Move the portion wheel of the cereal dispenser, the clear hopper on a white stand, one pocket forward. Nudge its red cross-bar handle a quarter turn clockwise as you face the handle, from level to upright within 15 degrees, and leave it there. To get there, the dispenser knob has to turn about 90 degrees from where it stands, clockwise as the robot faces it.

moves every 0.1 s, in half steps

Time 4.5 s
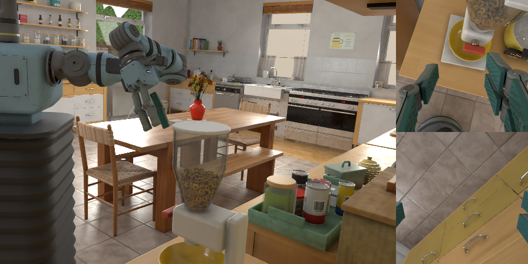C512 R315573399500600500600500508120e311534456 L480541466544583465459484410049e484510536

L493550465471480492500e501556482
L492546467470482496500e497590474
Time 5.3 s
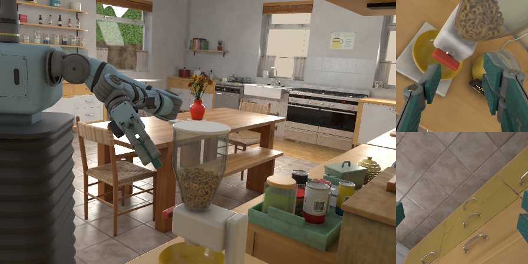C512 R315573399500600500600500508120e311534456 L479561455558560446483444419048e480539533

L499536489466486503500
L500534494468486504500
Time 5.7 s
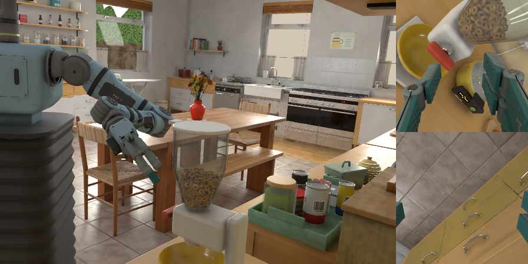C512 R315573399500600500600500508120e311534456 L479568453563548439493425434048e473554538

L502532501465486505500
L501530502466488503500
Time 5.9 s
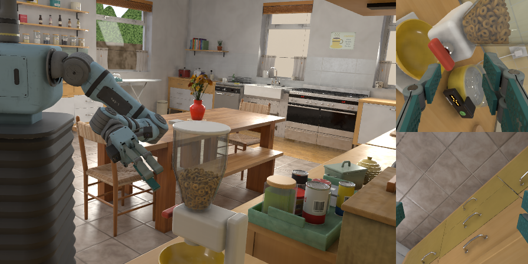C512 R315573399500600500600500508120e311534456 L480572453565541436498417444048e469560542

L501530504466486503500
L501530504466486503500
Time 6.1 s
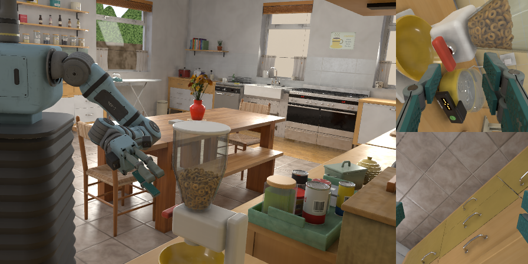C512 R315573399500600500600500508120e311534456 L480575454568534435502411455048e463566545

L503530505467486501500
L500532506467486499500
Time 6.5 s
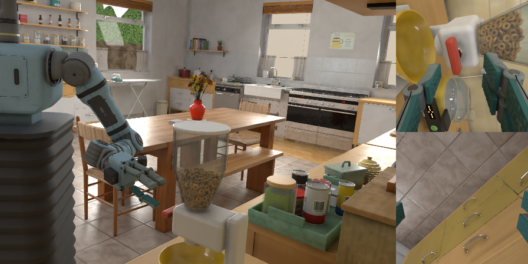C512 R315573399500600500600500508120e311534456 L480582455575518437505402478048e448577550

L494530507476488496500
L493520502485494496500
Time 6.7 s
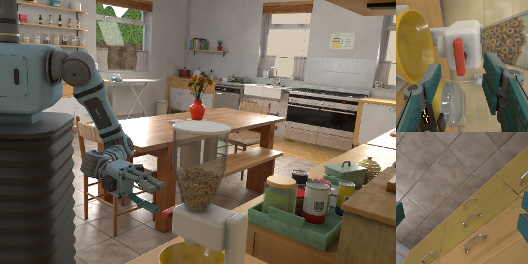C512 R315573399500600500600500508120e311534456 L480585455578511439504401486048e440581551

L496510501494498498500
hold
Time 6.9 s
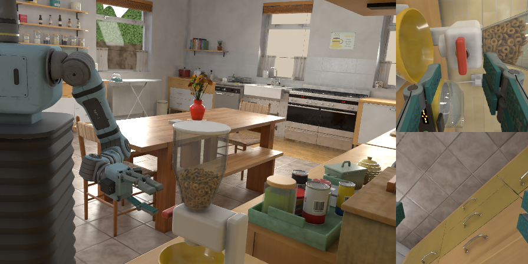C512 R315573399500600500600500508120e311534456 L479585455578510439503401488048e437582551

hold
L505500497498500499500
L519506484492498498500
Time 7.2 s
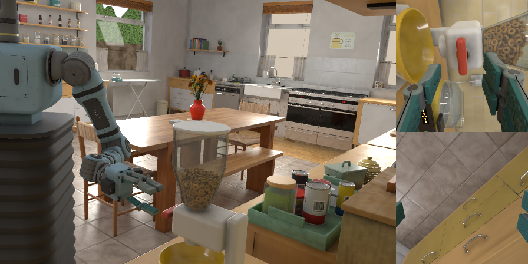C512 R315573399500600500600500508120e311534456 L480585455578510439503401488048e438582550

L535512470488496497500
L540512465486496496500
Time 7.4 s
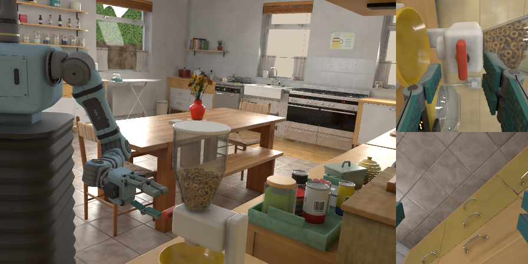C512 R315573400500600500600500508120e311534456 L483587452579506440502400493048e438582547

L539508469486498496484
L531504477490498497500
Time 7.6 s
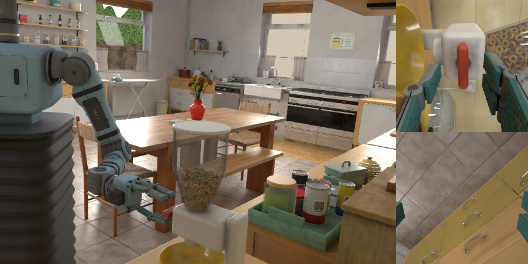C512 R315573399500600500600500508120e311534456 L488587448580501440500400498048e440582543

L521502485
L510498494
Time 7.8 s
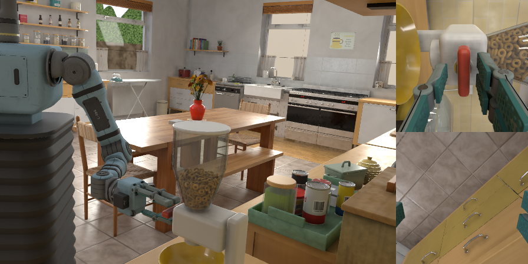C512 R315573399500600500600500508120e311534456 L490588446580500441500400500032e440582540

hold
hold
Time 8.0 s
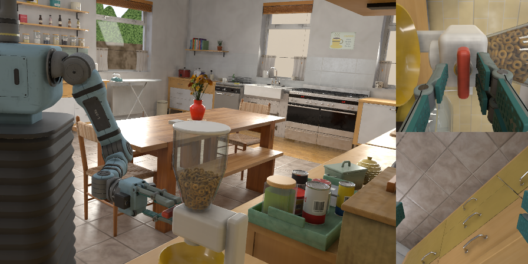C512 R315573399500600500600500508120e311534456 L491588446580500441500400500032e441582540

L500500500500500500468
hold
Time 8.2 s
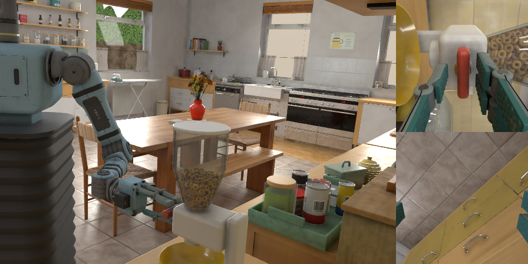C512 R315573399500600500600500508120e311534456 L491588446580500441500400500032e441582540

hold
hold
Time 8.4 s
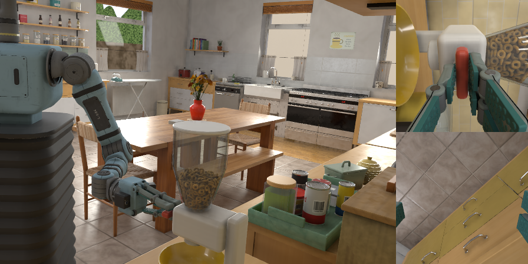C512 R315573399500600500600500508120e311534456 L491587446580499441500400500014e441582540

hold
hold
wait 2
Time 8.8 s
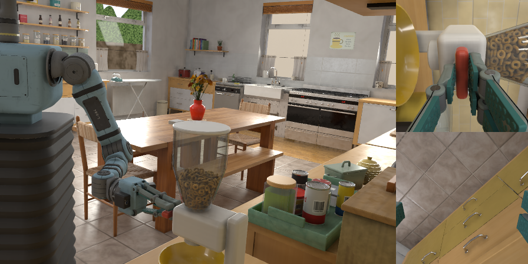C512 R315573399500600500600500508120e311534456 L491587446580499441500400500014e441582540

L500504500518500488500
L498504499536500474500
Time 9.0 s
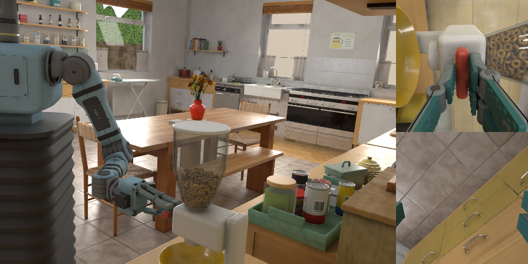C512 R315573400500600500600500508120e311534456 L491587446580499441496400495014e441582540

L498504499551500466500
L500504500559500458500
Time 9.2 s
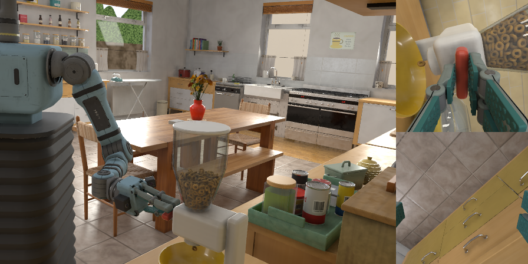C512 R315573400500600500600500508120e311534456 L491587446580500441483404477014e441582540

L500504500566500454500
L500506500569500450500
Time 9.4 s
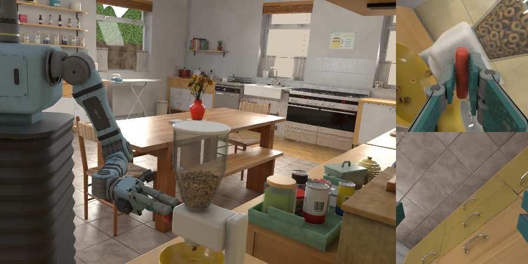C512 R315573400500600500600500508120e311534456 L491587446580500440467417455014e441582540

L500506500572500449500
L499506502572500449500
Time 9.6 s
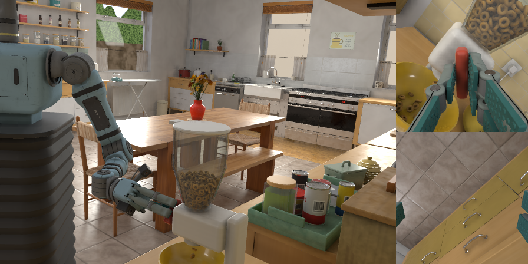C512 R315573400500600500600500508120e311534456 L491587446580500440452439436014e441582540

L499506502564500453500
L499508502559500458500
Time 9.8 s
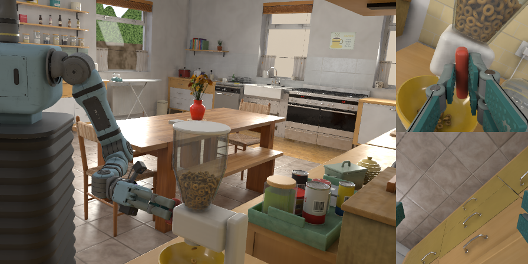C512 R315573399500600500600500508120e311534456 L491587446580500440444466425014e441582540

L499508502549498465500
L501508502538498475500
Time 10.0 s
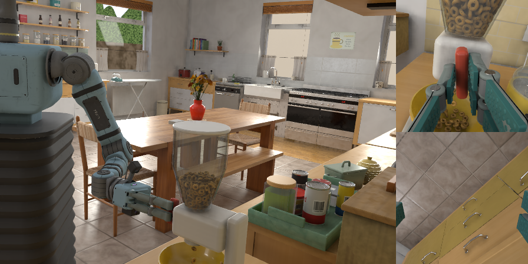C512 R315573400500600500600500508120e311534456 L491587446580499440441488420014e441582540

L501508502522500487500
hold
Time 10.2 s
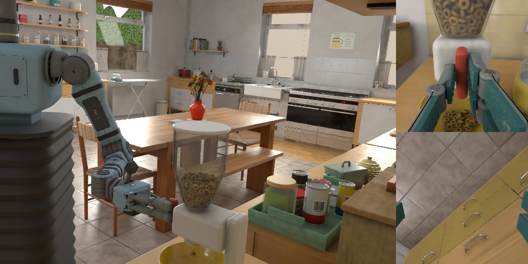C512 R315573399500600500600500508120e311534456 L490587446580499440440499420014e441582540

hold
L501508502502500501500
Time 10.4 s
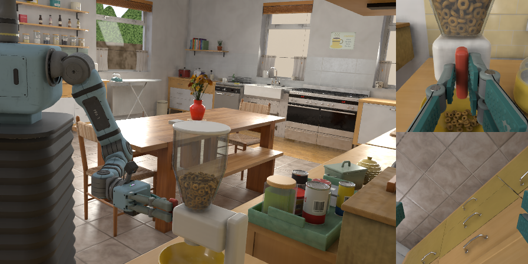C512 R315573399500600500600500508120e311534456 L490587446580499440440499420014e441582540

hold
L501508502502500501528
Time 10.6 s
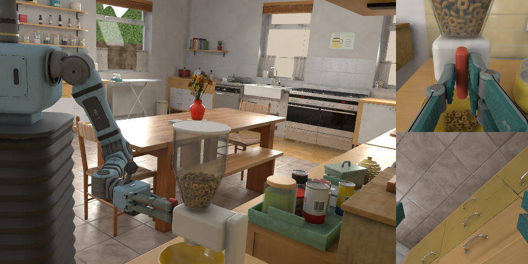C512 R315573399500600500600500508120e311534456 L490587446580499440440500420014e441582540

hold
L501506502
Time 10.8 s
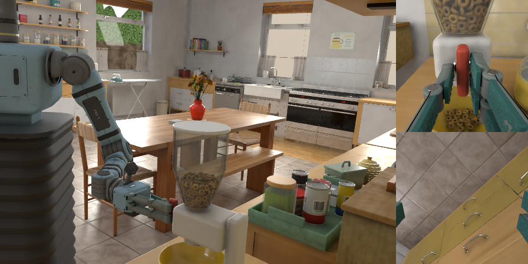C512 R315573399500600500600500508120e311534456 L491588446580500440440500420025e441582540

hold
hold
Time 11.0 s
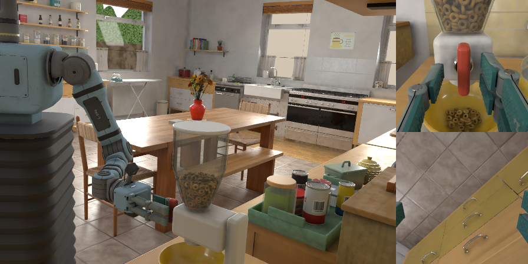C512 R316573399500600500600500508120e311534456 L491588446580500440440500420042e441582540

hold
L495498503500500500518
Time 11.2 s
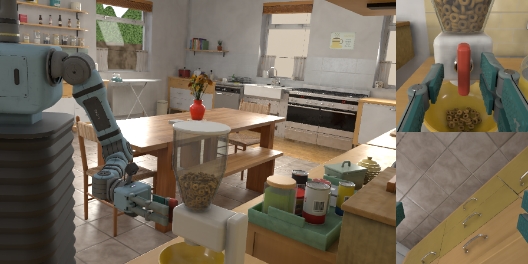C512 R315573399500600500600500508120e311534456 L491588446580500440440500420042e441582540

L479500515
L461500529
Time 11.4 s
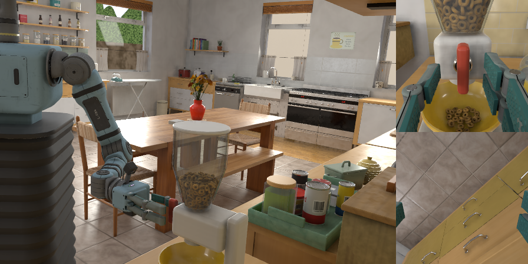C512 R315573399500600500600500508120e311534456 L489588447580500440440500420057e440582542

L443500543
L433500550
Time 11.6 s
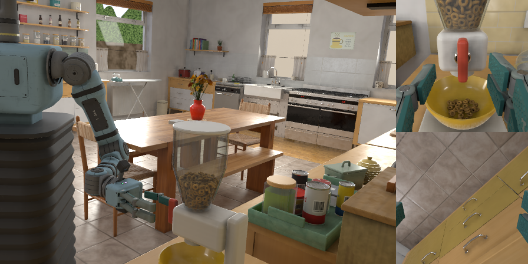C512 R316573399500600500600500508120e311534456 L483588452580501440440500420060e435583546

L438498547
L450498538
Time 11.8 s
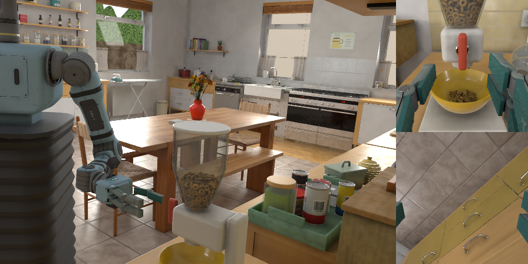C512 R315573399500600500600500508120e311534456 L475588457580501440440500420060e429584552

L474500520
L492502506
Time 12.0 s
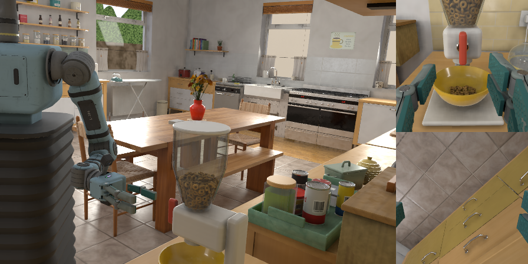C512 R315573400500600500600500508120e311534456 L472587460580500440440500420060e425585554

L500502500
hold
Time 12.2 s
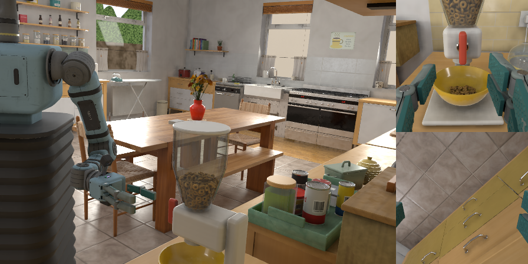C512 R315573399500600500600500508120e311534456 L472588460580500440440500420060e425585554

hold
hold
